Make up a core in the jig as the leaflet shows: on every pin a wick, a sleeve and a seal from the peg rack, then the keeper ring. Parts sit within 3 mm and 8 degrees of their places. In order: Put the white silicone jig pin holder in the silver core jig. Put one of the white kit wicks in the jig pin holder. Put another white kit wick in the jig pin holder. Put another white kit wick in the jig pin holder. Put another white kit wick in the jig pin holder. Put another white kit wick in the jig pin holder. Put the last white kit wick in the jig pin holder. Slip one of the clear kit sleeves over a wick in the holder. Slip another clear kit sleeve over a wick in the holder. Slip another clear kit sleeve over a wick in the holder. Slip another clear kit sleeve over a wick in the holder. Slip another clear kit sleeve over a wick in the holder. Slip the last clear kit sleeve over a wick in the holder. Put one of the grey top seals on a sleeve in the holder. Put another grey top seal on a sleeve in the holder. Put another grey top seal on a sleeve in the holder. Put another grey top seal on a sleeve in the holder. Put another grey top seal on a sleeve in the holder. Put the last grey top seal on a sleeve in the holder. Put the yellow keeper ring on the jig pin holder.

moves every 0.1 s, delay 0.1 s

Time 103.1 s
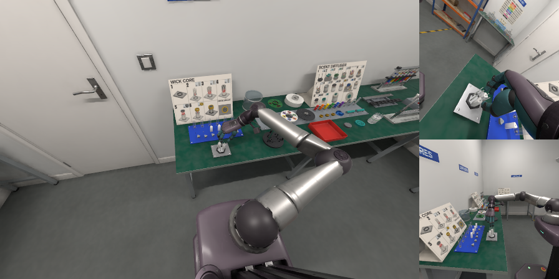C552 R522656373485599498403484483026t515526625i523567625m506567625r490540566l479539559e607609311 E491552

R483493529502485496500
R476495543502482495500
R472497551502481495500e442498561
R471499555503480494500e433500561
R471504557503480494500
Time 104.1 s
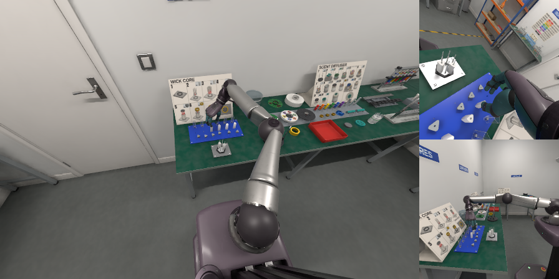C552 R504660409498600499422498438026t515526625i523567625m506567625r490540566l479539559e557609348 E491552

R495526507
R499523502
R501518500
R501513500
R500507500
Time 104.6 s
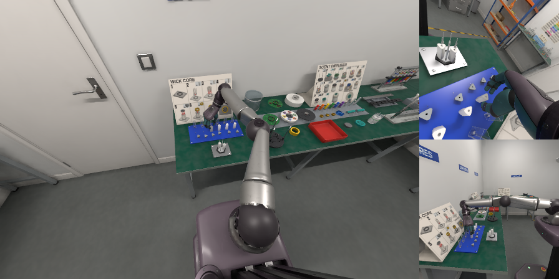C552 R503669411500600500424500434026t515526625i523567625m506567625r490540566l479539559e551613350 E491552

R499504499
hold
hold
hold
Rt500507500i500495500m500495500
hold
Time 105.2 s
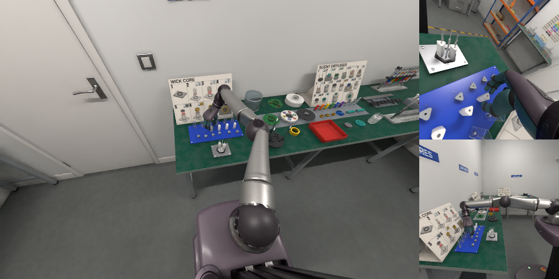C552 R503670412500600500424500435024t515527625i524566625m506566625r490540566l479539559e551614350 E491552

Rt500507500i500495500m500495500
Rt500506500i500495500m500495500
Rt500505500i500495500m500495500
Rt500506500i500495500m500495500
Rt500501499i500494500m500499500
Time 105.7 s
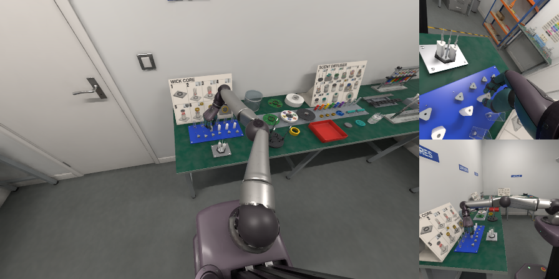C552 R503670412500600500424500435008t515536625i524559626m506559626r490540566l479539559e551614350 E491552

Ri500494500
Ri500493499
Rt501507499i499498499m500498499
Rt501509498i499497498m500497499r500500498l500500498
Rt501508498r500500497
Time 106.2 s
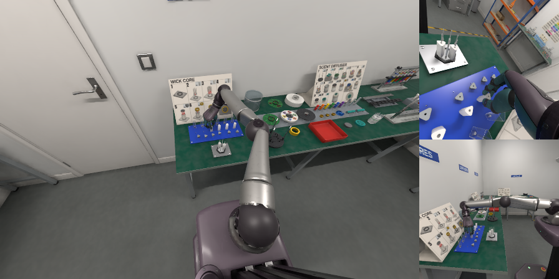C552 R503670412500600500424500435006t515536625i524556626m506558625r490540565l479539559e551614350 E491552

Rl500500497
Rt500505499r500500497
Rr500501498l500501498
hold
hold
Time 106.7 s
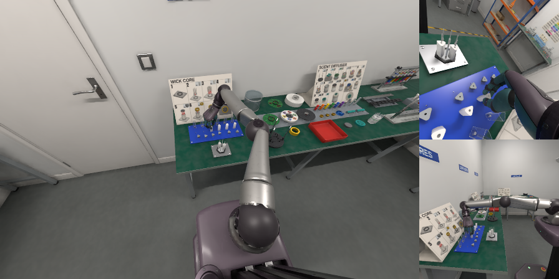C552 R503670412500600500424500435005t514537625i524556625m506558625r490541561l478540555e551614350 E491552

R501494499
R501489499
R501482499
R501477499e498493500
R501475498
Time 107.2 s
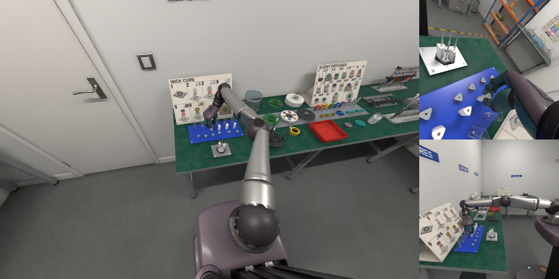C552 R503666412500600500424500434005t514537625i524556625m506558625r490541561l478540555e551611350 E491552

R502474496
R503472488500502500500
R505471480500505500500
R508470471500509500500
R510468465501513501500e557482477
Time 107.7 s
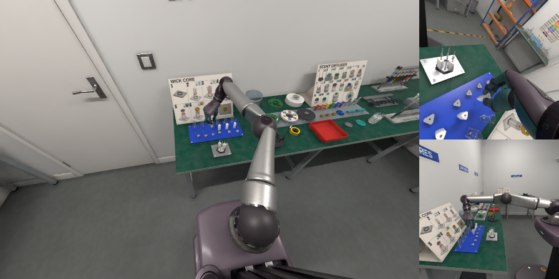C552 R504655407501600500422501438005t514537625i524555625m506558625r490541561l478540555e560605347 E491552

R512470459501515501500e561483471
R513474456501516501500e560484467
R512481454500517500500t501506498m500497498r500500499e555486465
R512488455500517500500
R513494453500517500500m500497499l500500499
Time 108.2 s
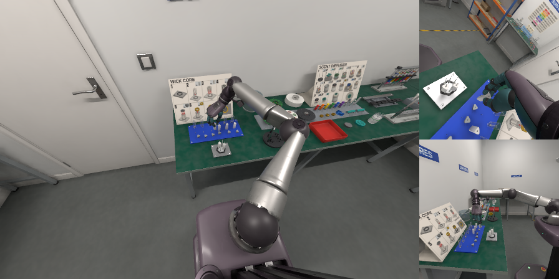C552 R509646391501600502410502456004t514537625i524555625m506558625r490541561l478540555e583599334 E491552

R515497452500516501500
R515499449500516501500
R514500450500516501500e540490453
R511501457500514500500e532491459
R508501467500512500500
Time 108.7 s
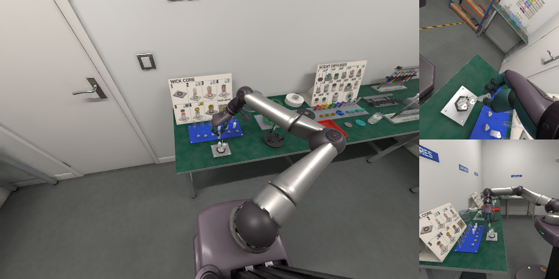C552 R514645372501600502403501477004t515537624i524555625m506558625r490541560l478540554e600594317 E491552

R505503480500508500500
R503505490
R501506496
R500505499
R500503499
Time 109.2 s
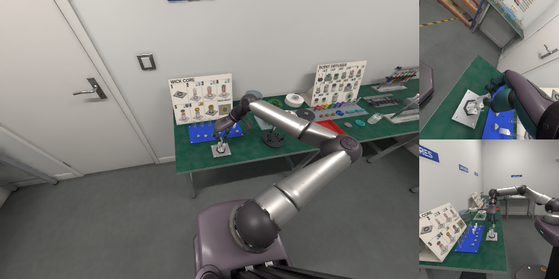C552 R515648368501600502401501484004t515537624i524555625m506558625r490541560l478540554e603593312 E491552

hold
hold
hold
R501501499504503502500
R503502499507505504500
R503503498507504504500
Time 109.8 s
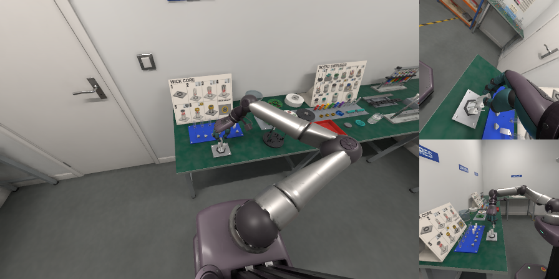C552 R516648368500600504401501485004t515537624i524555625m506558625r490541560l478540554e604594310 E491552

R502504499
R501504499502501502500
R500504500
hold
hold
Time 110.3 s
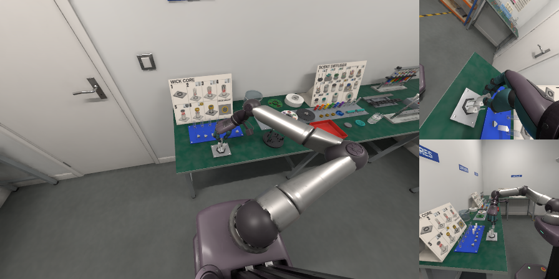C552 R516650368497600509401498489004t515537624i524555625m506558625r490541560l478540554e606596307 E491552

hold
hold
R500499499500499499500
R500499499499498499500
hold
R500500499
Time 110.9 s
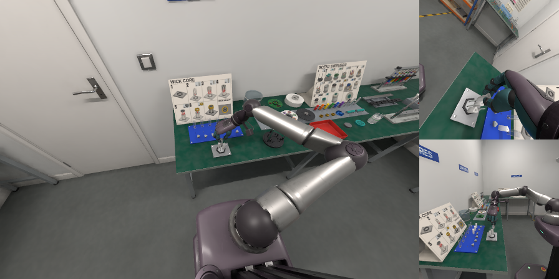C552 R516650368497600508401498487004t515537624i524555625m506558625r490541560l478540554e606596308 E491552

R500501499
R499502499
R499502499
R498503499
R499504499
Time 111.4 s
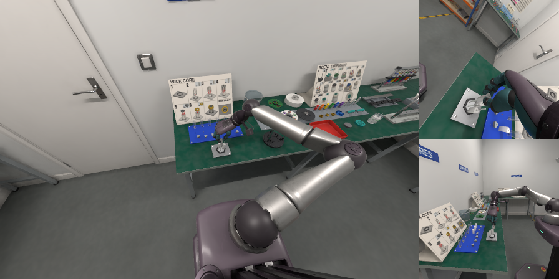C552 R516651368497600508401498487004t515537624i524555625m506558625r490541560l478540554e606596308 E491552

R500506499
R500507499
R500507499
R499507499
R499507500
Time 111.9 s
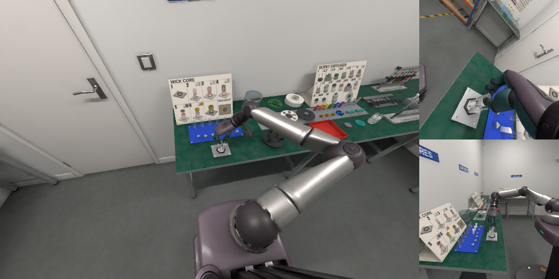C552 R516653368497600508401498487004t515537624i524555625m506558625r490541560l478540554e606597309 E491552

R499507500
R500507500e500507502
R500507499
R500508499
R500506499
